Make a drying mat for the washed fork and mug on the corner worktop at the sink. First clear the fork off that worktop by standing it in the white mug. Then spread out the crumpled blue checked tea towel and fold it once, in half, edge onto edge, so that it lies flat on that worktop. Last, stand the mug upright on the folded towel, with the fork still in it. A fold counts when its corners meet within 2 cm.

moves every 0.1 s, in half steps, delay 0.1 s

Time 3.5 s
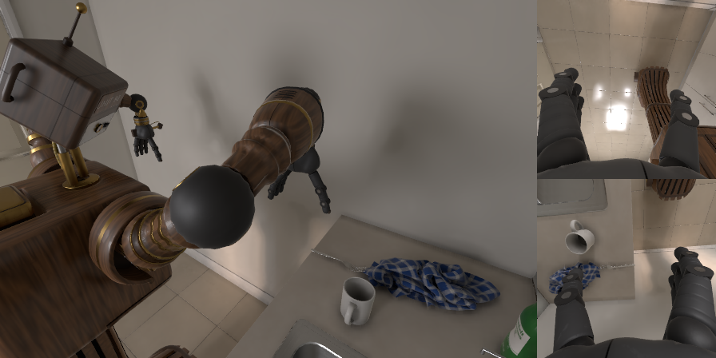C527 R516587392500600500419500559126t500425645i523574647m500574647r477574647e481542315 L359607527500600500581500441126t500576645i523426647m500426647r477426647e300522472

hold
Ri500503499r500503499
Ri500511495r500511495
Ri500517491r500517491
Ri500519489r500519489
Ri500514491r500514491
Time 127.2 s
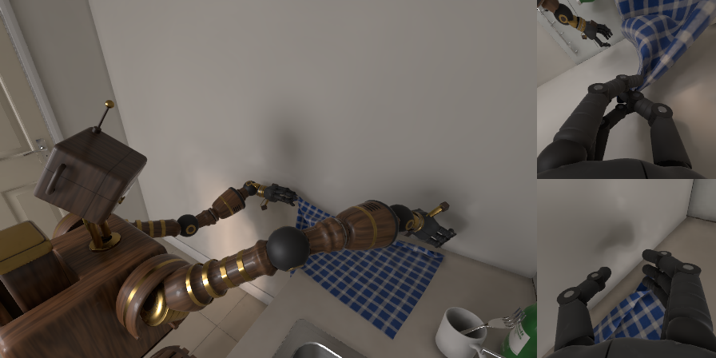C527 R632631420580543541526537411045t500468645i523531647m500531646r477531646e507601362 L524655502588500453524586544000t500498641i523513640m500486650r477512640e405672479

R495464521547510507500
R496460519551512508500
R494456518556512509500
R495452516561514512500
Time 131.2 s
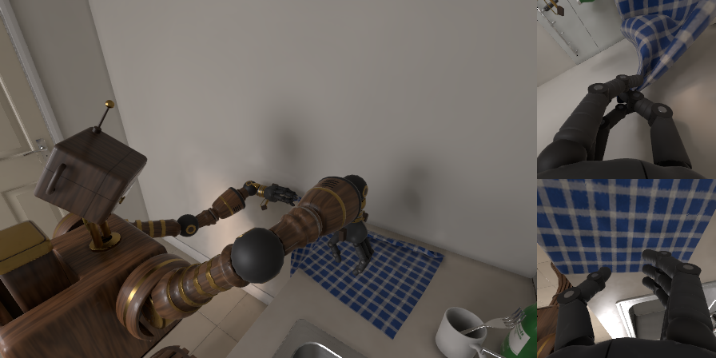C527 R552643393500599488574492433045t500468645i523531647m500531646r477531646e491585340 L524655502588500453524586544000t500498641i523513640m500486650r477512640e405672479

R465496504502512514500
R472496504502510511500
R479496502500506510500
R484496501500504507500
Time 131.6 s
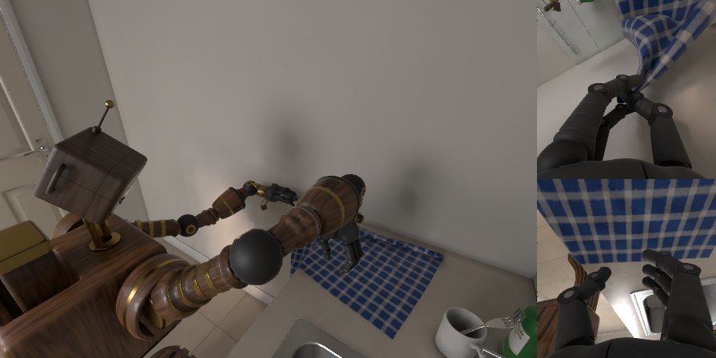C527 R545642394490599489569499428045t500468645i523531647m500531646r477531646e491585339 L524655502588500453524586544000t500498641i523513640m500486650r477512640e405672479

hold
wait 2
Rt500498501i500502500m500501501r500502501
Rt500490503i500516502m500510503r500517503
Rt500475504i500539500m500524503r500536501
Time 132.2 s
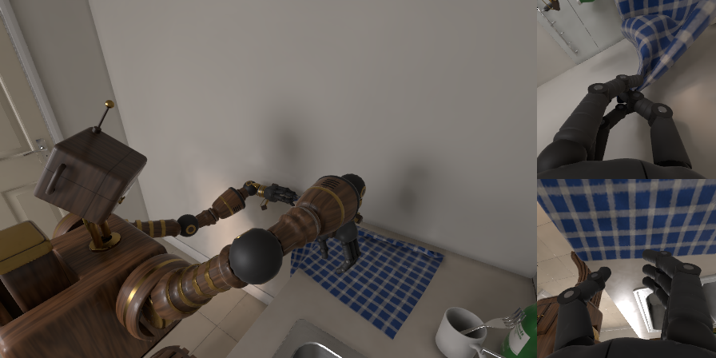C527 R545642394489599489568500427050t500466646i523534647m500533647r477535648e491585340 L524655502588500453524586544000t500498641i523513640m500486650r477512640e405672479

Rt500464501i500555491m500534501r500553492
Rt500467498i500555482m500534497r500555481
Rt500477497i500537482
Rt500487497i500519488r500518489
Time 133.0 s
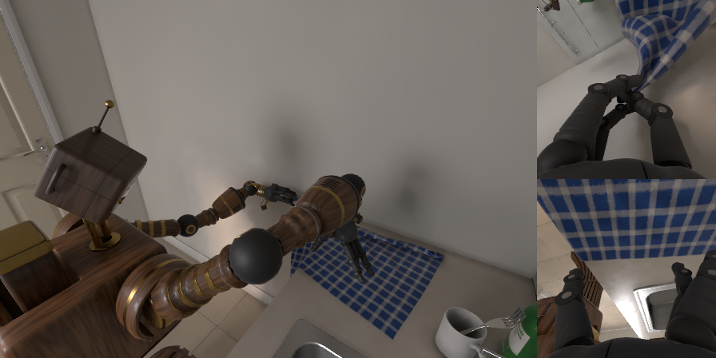C527 R544642394489599489568500427126t500425645i523603629m500574646r477599632e491585339 L524655502588500453524586544000t500498641i523513640m500486650r477512640e405672479

R502538501502502501500r500502498
R503558500r500504496
R504564498500502500500
R503552500r500504496
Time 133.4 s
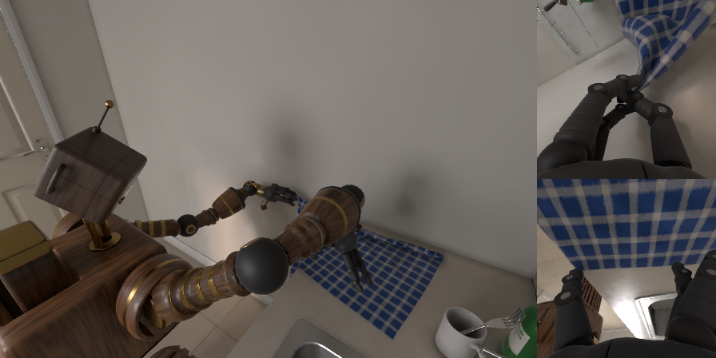C527 R545654394488599490567500426126t500425645i523603629m500574647r477599632e495591337 L524655502588500453524586544000t500498641i523513640m500486650r477512640e405672479

R500536500501502498500
R500524500
R501516498500500500500
R505508494499496502500
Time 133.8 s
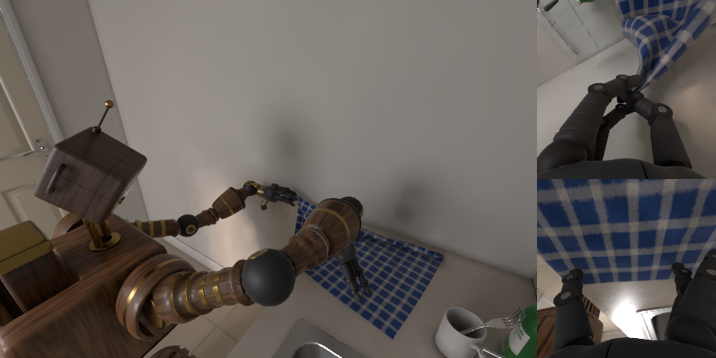C527 R545660394488599490567500426126t500425645i523603629m500574647r477599632e497594335 L524655502588500453524586544000t500498641i523513640m500486650r477512640e405672479

R511502488499494502500
R520498480499490502500
R526498472499486502500
R530500470496486502500
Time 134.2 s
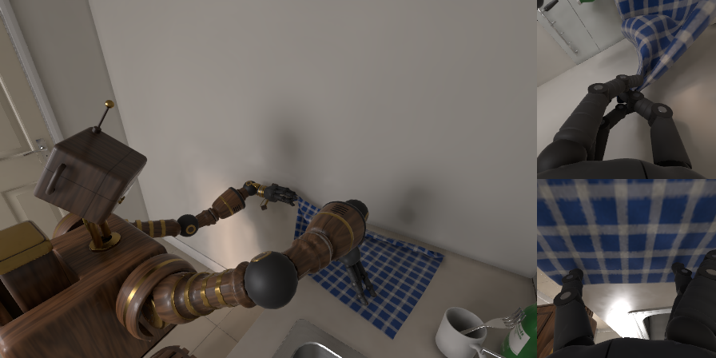C527 R550661390488599488572501431126t500425645i523603629m500574647r477599632e498596335 L524655502588500453524586544000t500498641i523513640m500486650r477512640e405672479

R531500471496486502500
R529498474496484502500
R527498477497486500500
R520498483497492500500
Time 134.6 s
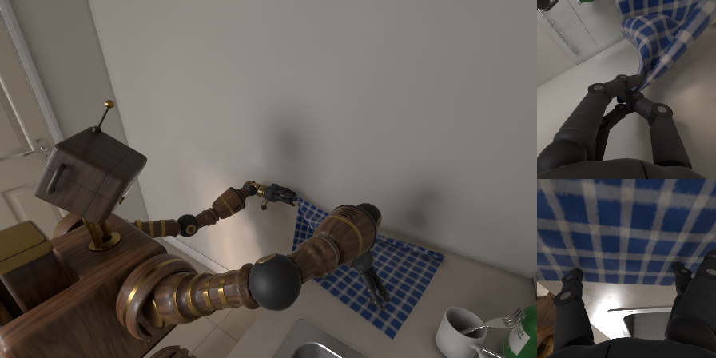C527 R556660384488598484580500439126t500425645i523603629m500574647r477599632e499598336 L524655502588500453524586544000t500498641i523513640m500486650r477512640e405672479

R510494490499496502500
R502482497
R497474500t500507500m500493500r500504497
R490476507502500497500t500512500m500488500
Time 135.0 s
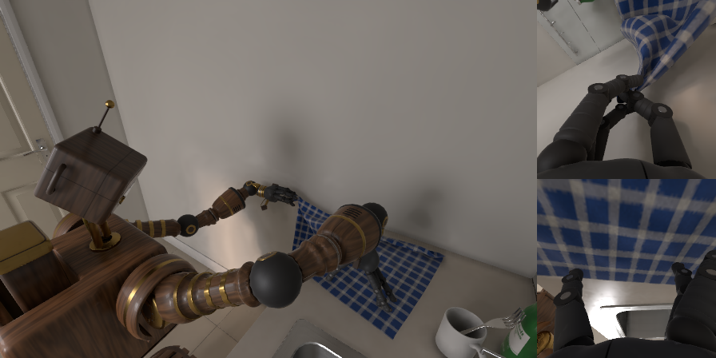C527 R558657383487598484581501441126t500426645i523603629m500573647r477599632e499596337 L524655502588500453524586544000t500498641i523513640m500486650r477512640e405672479

R479480515504500495500t500512500m500488500
R462478524505500496500t500510499m500489499
R446478533505500496500t500507500m500489500
R434486539504500498500t500506500m500489500
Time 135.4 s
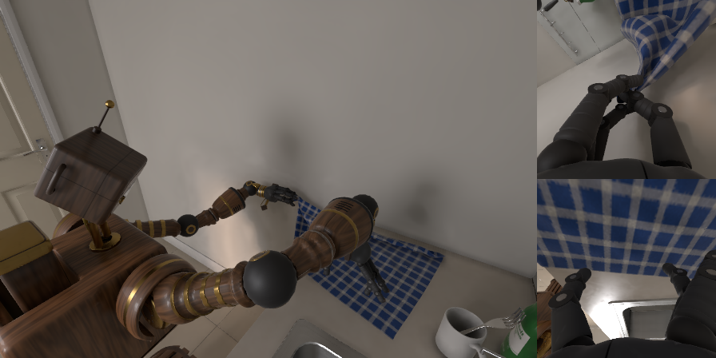C527 R550653388491599487581500441101t500439645i523603629m500557647r477602629e495593334 L524655502588500452524586544000t500498641i523513640m500486650r477512640e405672479

R430494541t500506500m500488500
R433498540t500506500m500489500
R444500533t500507499m500495500
R462498522t500508499m500496500
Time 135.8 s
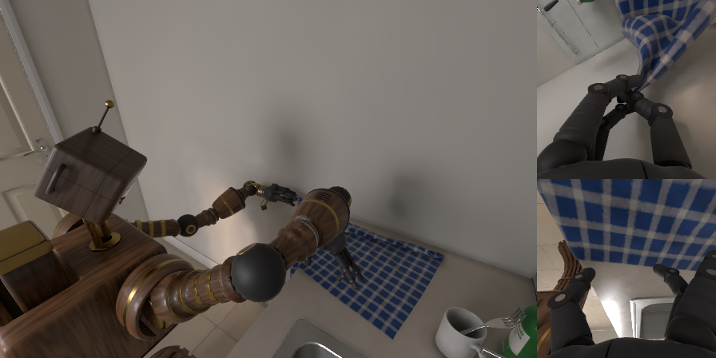C527 R535652397491599487581500441082t500445645i523603629m500545647r477603629e491588334 L524655502588500453524586544000t500498641i523513640m500486650r477512640e405672479

R479498512t500509500
R491500506t500499500m500497500
Rt500507500i500498502m500483498r500497502
Rt500503500i500500499m500499500r500500499
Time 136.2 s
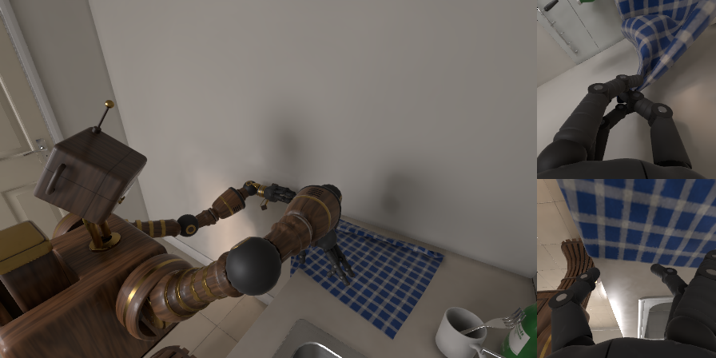C527 R533652398491599488581500441073t500450645i523602629m500541646r477602630e490586335 L524655502588500453524586544000t500498641i523513640m500486650r477512640e405672479

Rt500505500r500501499
Rt500503500
R503502502500504500500i500504496
R513512509498514499500i500504496m500502500
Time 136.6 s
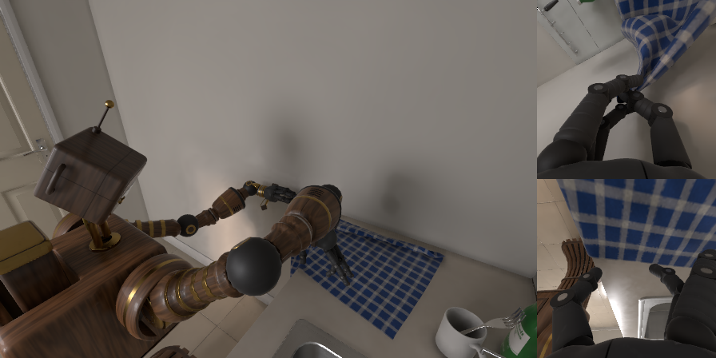C527 R533653398490599488580501440069t500455645i523599632m500542647r477603628e490586335 L524655502588500453524586544000t500498641i523513640m500486650r477512640e405672479

R521520515498524499500i500504496
R523524517498528499500i500504496
R521524513498522499500i500504496
R511520505501512498500i500504496
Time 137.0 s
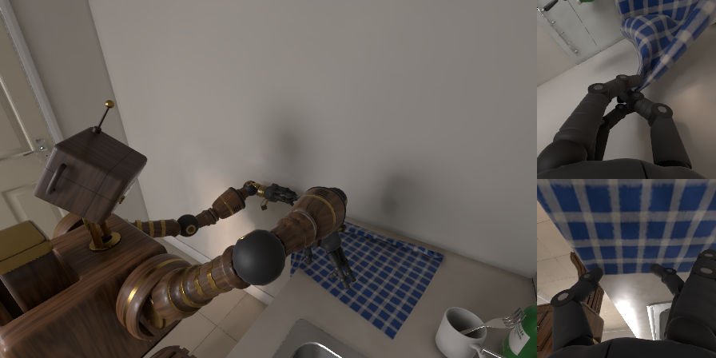C527 R538658402489599488568499427070t500455645i523599632m500543647r477603629e493586341 L524655502588500453524586544000t500498641i523513640m500486650r477512640e405673479

R502518501
R498514499
R498510499
hold
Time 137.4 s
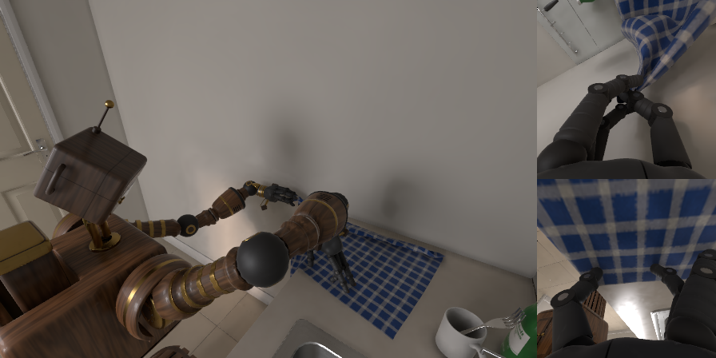C527 R538661402489599489567499425070t500455645i523599632m500543647r477603629e494588340 L524655502588500453524586544000t500498641i523513640m500486650r477512640e405672479

hold
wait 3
R502504497499498502500
R506502492499496502500
R512502484500492500500
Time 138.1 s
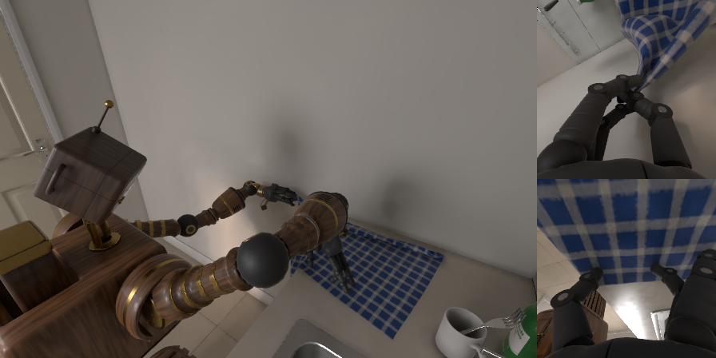C527 R538661401489599489567500426069t500455645i523599632m500542646r477603629e494588340 L524655502588500453524586544000t500498641i523513640m500486650r477512640e405672479

R516502475500490500500
R521502468498488499500
R525502469498486499500
R525502469500486500500m500502501
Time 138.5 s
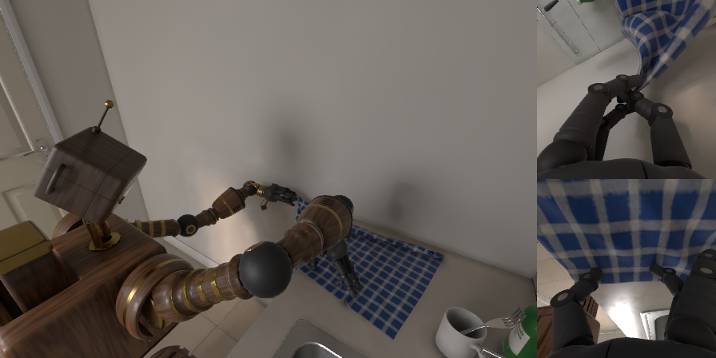C527 R542661396490599488573499431070t500454645i523599632m500542646r477603629e496593335 L524655502588500453524586544000t500498641i523513640m500486650r477512640e405672479

R525502469500486500500
R526502472498486499500t500502500m500503501
R523502475500488500500
R516502482499492502500m500504500
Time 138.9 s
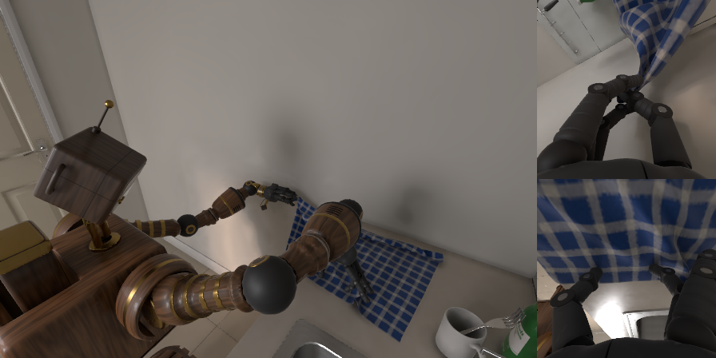C527 R548661390492599487579499439069t500455645i523599632m500541647r477603629e497597332 L524655502588500453524586544000t500498641i523513640m500486650r477512640e405672479

R511502488m500504500
R506502495500498500500
Rm500504500
Rt500500499
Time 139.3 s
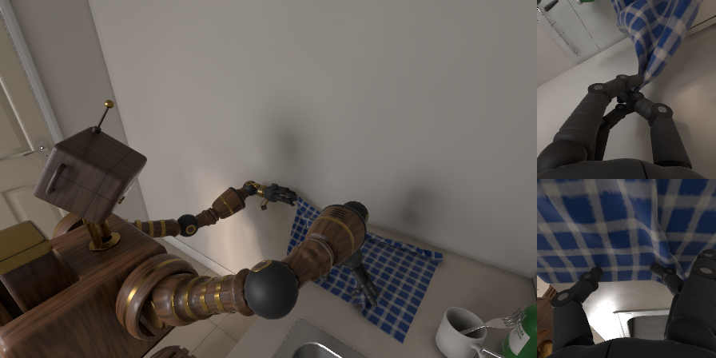C527 R549661388492599487581499442070t500455645i523599632m500543647r477603629e498598331 L524655502588500453524586544000t500498641i523513640m500486650r477512640e405672479

hold
hold
Rt500500501
Rt500500501m500502500
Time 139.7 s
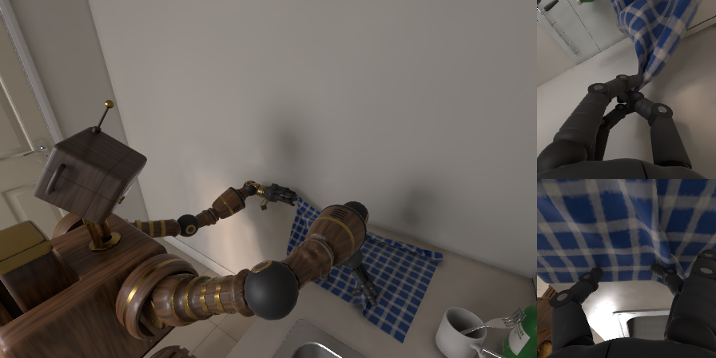C527 R550661388492599487581499442070t500456645i523599632m500544647r477603629e498598331 L524655502588500453524586544000t500498641i523513640m500486650r477512640e405672479

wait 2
R498502499m500501500
hold
Rt500499500
hold
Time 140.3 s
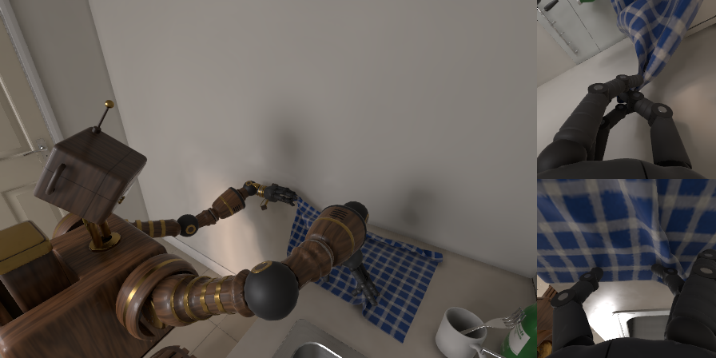C527 R549661388492599487581499442071t500456645i523599632m500544647r477603629e498598331 L524655502588500453524586544000t500498641i523513640m500486650r477512640e405672479

Rm500500499
hold
hold
Rm500499501
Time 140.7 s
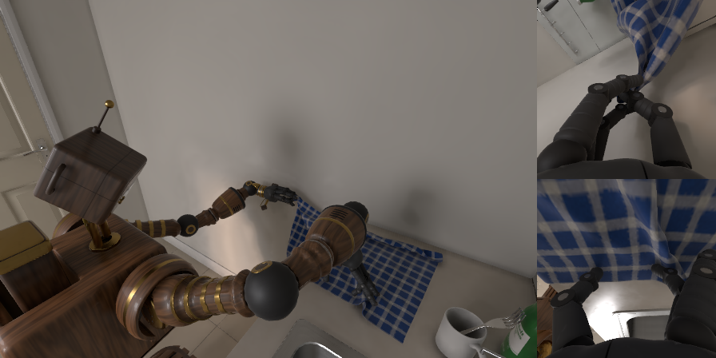C527 R549661388491599487581500442071t500455645i523599632m500544646r477603629e498598331 L524655502588500453524586544000t500498641i523513640m500486650r477512640e405672479

Rm500499501
R500502500
hold
Rm500499500
R505502496
R510502493
R511502491m500499500
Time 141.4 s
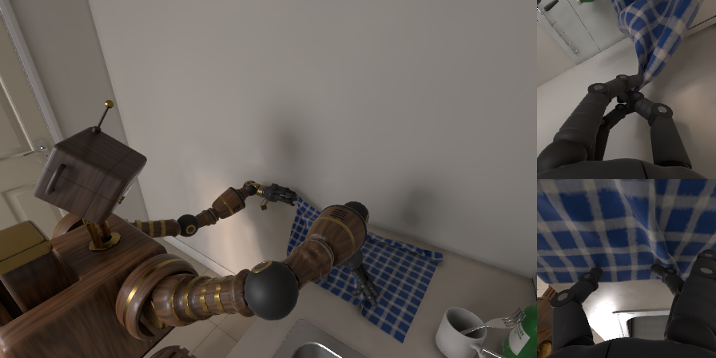C527 R550661388492599487581499442070t500455645i523599632m500543646r477603629e498598331 L524655502588500453524586544000t500498641i523513640m500486650r477512640e405672479

R510500490
R508488493
R501476498t500501500m500501501
R489476505m500501500
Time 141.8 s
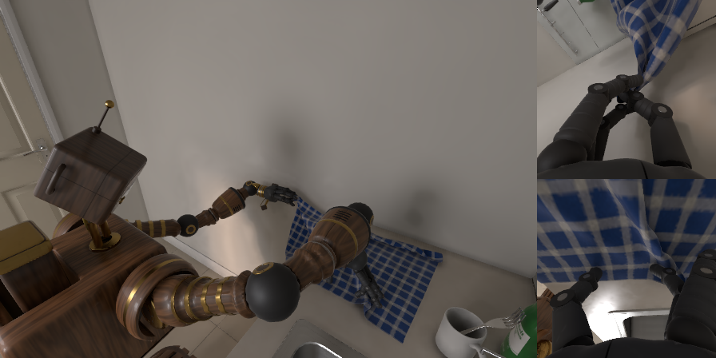C527 R552659386491599487581499442070t500454645i523599632m500542646r477603629e497597332 L524655502588500453524586544000t500498641i523513640m500486650r477512640e405672479

R479482512501500498500
R463488523
R449488532501502498500
R443492537
